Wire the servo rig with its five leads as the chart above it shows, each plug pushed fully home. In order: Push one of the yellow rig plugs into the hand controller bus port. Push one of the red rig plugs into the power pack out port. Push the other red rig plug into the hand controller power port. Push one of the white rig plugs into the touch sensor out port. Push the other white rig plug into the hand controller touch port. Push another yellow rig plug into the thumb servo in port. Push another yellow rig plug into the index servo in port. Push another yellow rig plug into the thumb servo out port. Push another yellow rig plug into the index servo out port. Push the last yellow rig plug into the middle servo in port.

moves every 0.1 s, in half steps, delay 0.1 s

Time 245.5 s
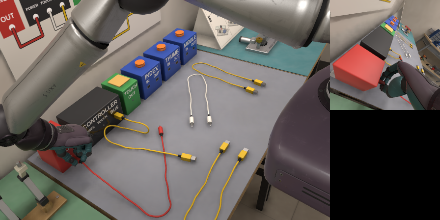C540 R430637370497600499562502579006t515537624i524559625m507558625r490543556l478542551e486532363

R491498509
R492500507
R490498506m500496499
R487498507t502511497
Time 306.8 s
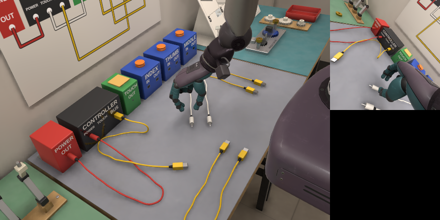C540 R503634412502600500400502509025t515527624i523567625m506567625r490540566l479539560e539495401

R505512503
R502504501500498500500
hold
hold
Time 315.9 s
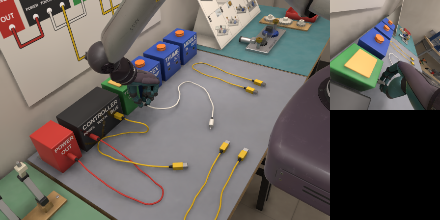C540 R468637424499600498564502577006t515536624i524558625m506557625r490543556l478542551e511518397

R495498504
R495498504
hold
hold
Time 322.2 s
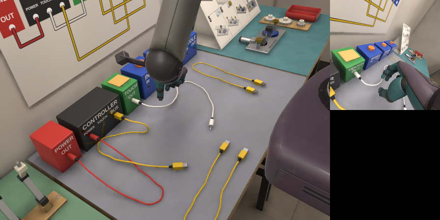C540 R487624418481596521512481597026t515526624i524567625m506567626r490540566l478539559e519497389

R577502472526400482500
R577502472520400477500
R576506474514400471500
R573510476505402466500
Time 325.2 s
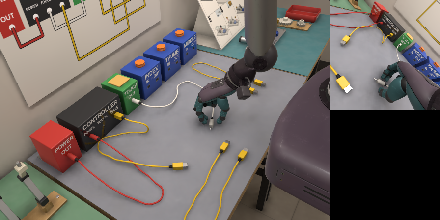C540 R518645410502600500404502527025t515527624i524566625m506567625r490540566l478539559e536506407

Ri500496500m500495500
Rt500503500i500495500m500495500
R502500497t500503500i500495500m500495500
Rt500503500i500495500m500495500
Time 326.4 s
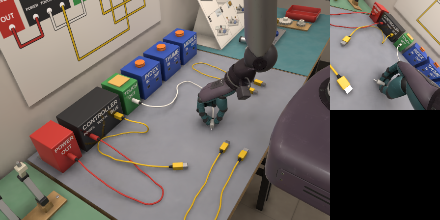C540 R518645409502600500404502527006t515535624i524556626m507555625r490540564l479539557e535506407

Rr500500497l501500498
Rm500492496r500500497l500500498
Rr500500497l500500498
hold
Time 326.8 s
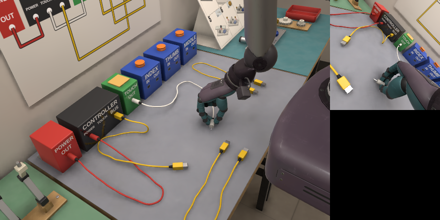C540 R518645409502600500404502527006t515535624i523556625m506554625r490540560l479540554e535506407

Rr500501497l500501498
hold
hold
R501492498t501516495i499492497r499501499l500501499
R501482498
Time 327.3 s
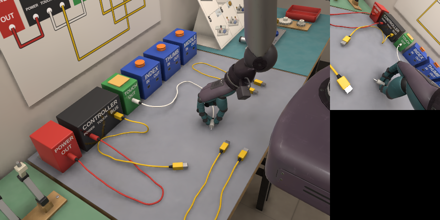C540 R518645409502600500404502527006t515534624i523556625m506554625r490541557l478541552e535506407

R501466498500502500500
R497448498501506503500r500502499
R485436494505516507500
R470430488509528512500
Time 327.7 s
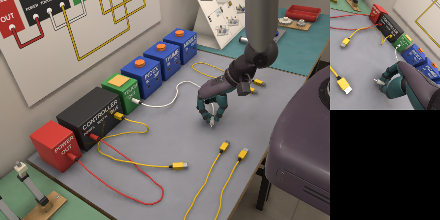C540 R518640409502600500404502529006t515534624i524556625m507554625r490543556l478542551e537500404

R449432481515546522500
R433440476519562531500
R419450473518578538500
R413460472514588540500
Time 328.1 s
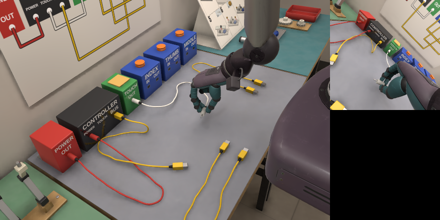C540 R509630407490599508414488550006t515534624i524556625m507554625r490543556l478542551e531495397

R406470471506594538500
R403480469497596535500
R397490468487598532500
R393496466477600529500
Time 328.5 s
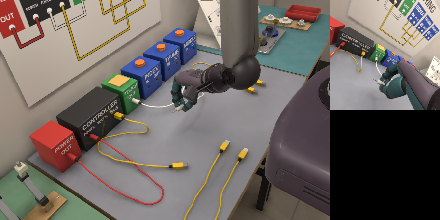C540 R494625404477596519452472583006t515534624i524556625m507554625r490543556l478542551e518499389

R389504465469600522500
R386508466463600514500e466510470
R388516467459598500500e468524487
R390522468457596487500e467548507
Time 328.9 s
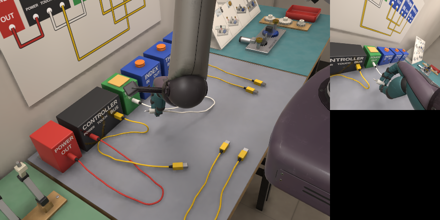C540 R477626400476595518503482598006t515534624i524556625m507554625r490543556l478542551e512500384

R395532471457588478500
R403538476460578473500
R420542483468562475500
R438542488475546479500
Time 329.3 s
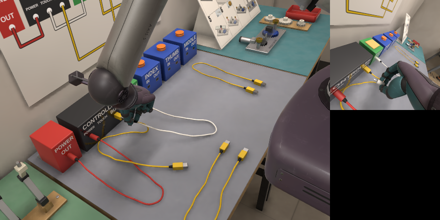C540 R461631396492600505547499588006t515534624i524556625m507554625r490543556l478542551e505513386

R459536495484530487500
R477528501
R489518503
hold
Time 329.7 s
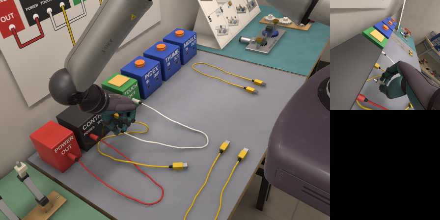C540 R454636395500600497561502579006t515534624i524556625m507554625r490543556l478542551e500522386

hold
hold
hold
hold
hold
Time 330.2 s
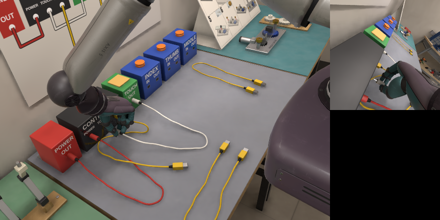C540 R454637395500600497561502579006t515534624i524556625m507554625r490543556l478542551e500523386

R502498501
R498498503
R494496506
R492496507
R492496507
R489496508502502501500
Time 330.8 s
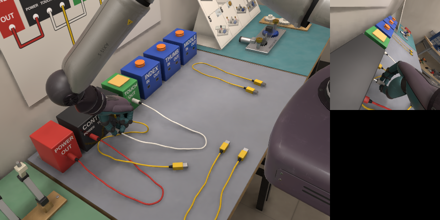C540 R452637396500600497561502579006t515534624i524556625m507554625r490543556l478542551e500523386

R491496509
R491496509
R491498509
R491498509
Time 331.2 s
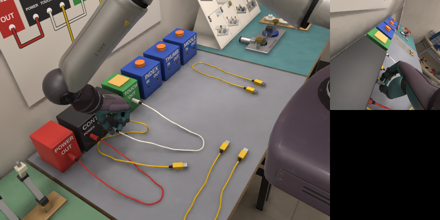C540 R450637397499600498562502579006t515534624i524556625m507554625r490543556l478542551e499524386

R492500507
R494498506
R495498504
R498498503
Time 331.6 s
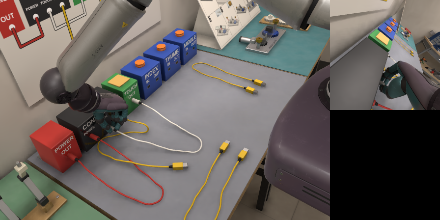C540 R449637398499600498562502579006t515534624i524556625m507554625r490543556l478542551e499525386

hold
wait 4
R501498503
hold
hold
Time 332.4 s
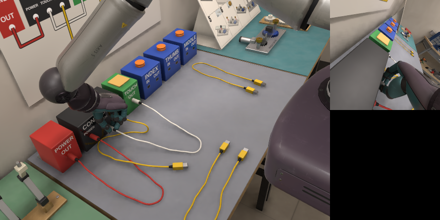C540 R448637399499600498562502579006t515534624i524556625m507554625r490543556l478542551e499526386

hold
Rt503520493i498491497m499490495
R499496502t503521492i498490496m499489494
R496496503
R494496503
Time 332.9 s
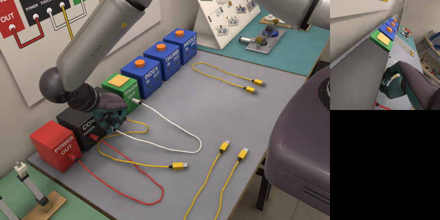C540 R448637399499600498562502579005t515535624i524556625m507554625r490543556l478542551e499526386

R491496504
R488496505
R487496507
R488498505
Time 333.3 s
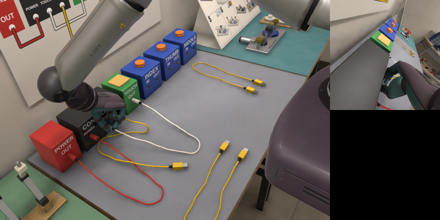C540 R447636399500600498562502579005t515535624i524556625m507554625r490543556l478542551e498526386

R487496507
R484496507
R483496509
R481496510
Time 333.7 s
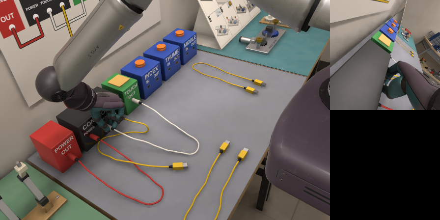C540 R447636400500600498562502578005t515535624i524556625m507554625r490543556l478542551e498528385

R483496506
R483496506
R480496507t503521492m499490495
R476494510
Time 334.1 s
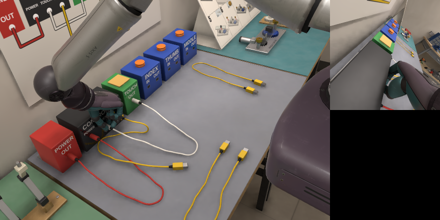C540 R446636400501600498562501578005t514535624i524556625m506555625r490543556l478542551e497529385

R502498501501500503500
R503498499
hold
hold
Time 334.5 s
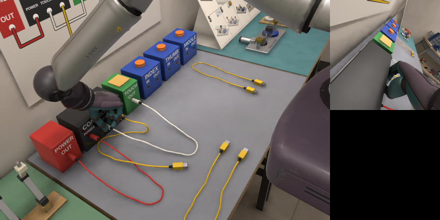C540 R446636400500600498562501578005t514536624i524556625m506555625r490543556l478542551e498528385

hold
hold
R502496501499498502500
R503498499
R505498498
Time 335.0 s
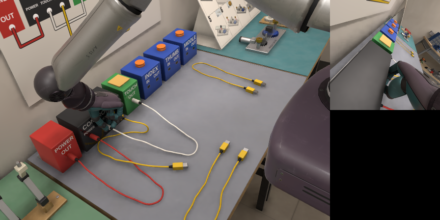C540 R446636400500600498562502578005t514535624i524556625m506555625r490543556l478542551e498527386

R508498498
hold
hold
hold
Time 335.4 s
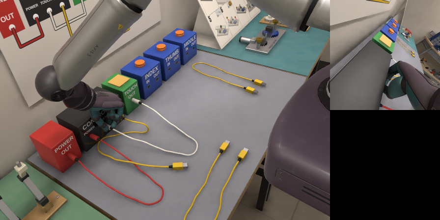C540 R446636400499600498562502579005t515535624i524556625m506555625r490543556l478542551e498527386

hold
Rt500511497i499495498m500495498
Rt499500500i500501500m500500501
Rt500498500i500502500m500502500
Rt500496499i500504500m500504499
Rt500491500i500510500m500512499r500499502l500499501
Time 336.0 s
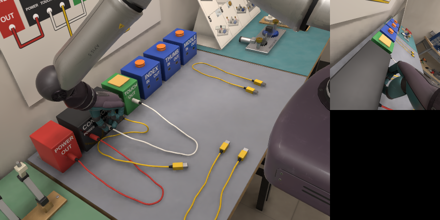C540 R447636400500600498562502579010t515532624i524559625m507557625r490543556l478542551e499527386

Rm500510500r500497503l500500503
Rt500497500i500505500r500499505l500499504
Rr500499503
R502496501r500500502l501497504
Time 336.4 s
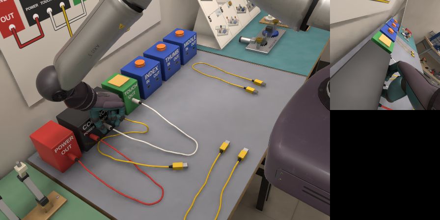C540 R447636400500600497562502579026t515526624i524567625m507567625r490541561l478541555e499527386

R503492499r500500502l501498503
R508482498r500500502l501499503
R517470491r500500502
R529456484501502503500r500500502
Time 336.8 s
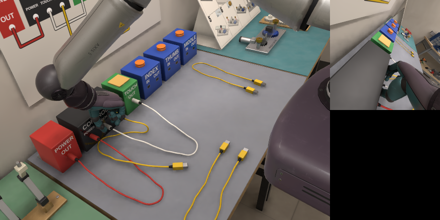C540 R447635399499600498562502579025t515527624i524567625m507567625r490541563l479539559e499525386

R542446473503506504500r500500502l500500501
R556444465502518508500r500500502
R565452458506534515500
R568464456506556522500r500499501
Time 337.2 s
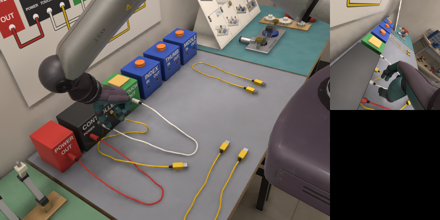C540 R454627395495600499567504574025t515527624i524567625m507567625r490541565l479539560e504515387

R566480459509574530500
R562490459505588537500
R560498462501596539500
R557500463493600537500
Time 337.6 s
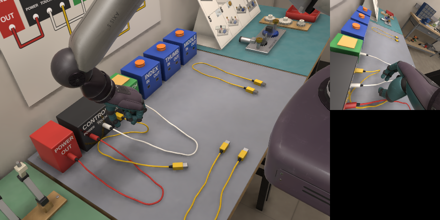C540 R463625389479597508590516541025t515527624i524567625m507567625r490540566l479539560e509508388

R557500463484602532500
R557500463476604526500
R556498465470604520500
R554498464466606515500
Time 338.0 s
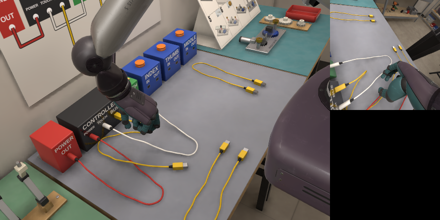C540 R471625383470594514594532487025t515527624i524567625m507567625r490540566l479539560e518504394

R554498464465606513500
R552502465464606507500e589520575
R551504466463604500500e604548592
R548508467463604493500e609574600
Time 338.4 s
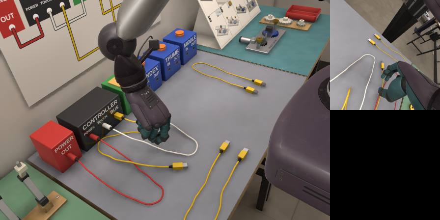C540 R479625378473595513570529435025t515527624i524567625m507567625r490540566l479539560e530506404

R548514467465602485500e611594596
R544518470467600477500e601598582
R543524469472596473500e588596565
R535530474477588471500e564578545
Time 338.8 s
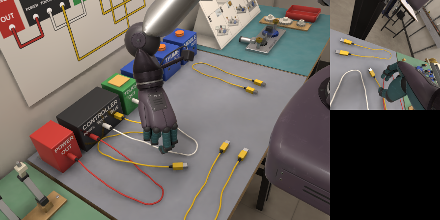C540 R486628373488599507527510404025t515527624i524567625m507567625r490540566l479539560e546519418

R530536475482572474500e545560530
R521538482488552480500e529550521
R514534487493532487500e519546515
R508526493497518494500e510538510
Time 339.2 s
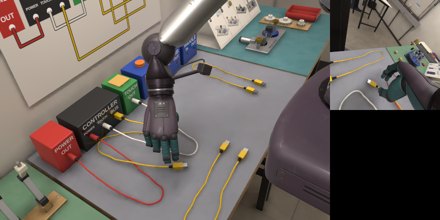C540 R490634369501600501495501400025t515527624i524567625m507567625r490540566l479539560e552528422

hold
R503508499
hold
hold
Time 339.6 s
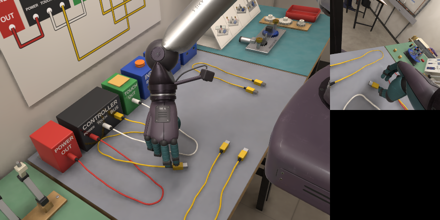C540 R491636369503600500492500400025t515527624i524567625m507567625r490540566l479539560e553531422

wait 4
R501498498
hold
hold
R501508498
R503518499
R503534502501502498500
R503544502
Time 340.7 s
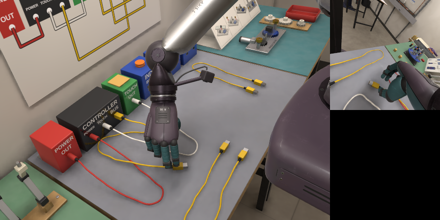C540 R491637369502600500492500400025t515527624i524567625m507567625r490540566l479539560e552532423

R503544502
R503538499
R503526499
R501518498
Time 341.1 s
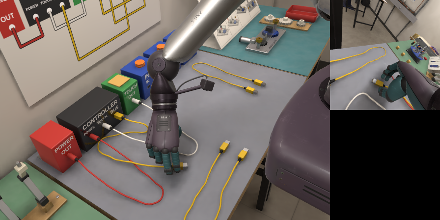C540 R491644369504600500491501400025t515527624i524567625m507567625r490540566l479539560e551536423

hold
hold
hold
R503500502t500504500i500495500m500496500
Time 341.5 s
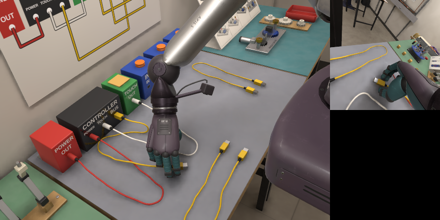C540 R491645369503600500491501400025t515527624i524567625m507566625r490540566l479539560e550537423

R503500504
Rt500504500i500495500m500496500
Rt500503500i500495500m500496500
Rt500503500i500494500m500496500
